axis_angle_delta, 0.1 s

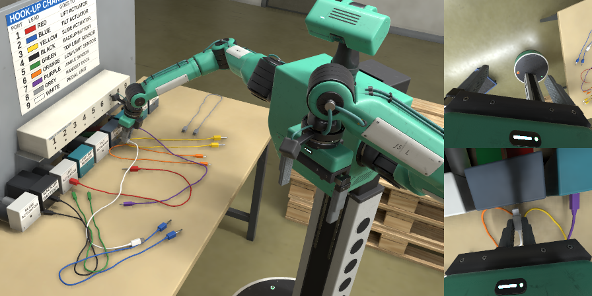R 295 -768 844, 13 -19 -97, -86 -52 -1, 15. L 505 317 1404, 0 0 -100, 0 -100 0, 110. Base. Camera 1088 761 1968, -54 -63 -56, -80 60 8

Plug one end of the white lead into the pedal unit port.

right position: 0.3 -0.5 0.1; rotation: 0.95 -0.23 -0.24 0.5; gripper: 0.0
left position: 0.0 0.0 0.0; rotation: -0.63 -0.78 0.04 0.1
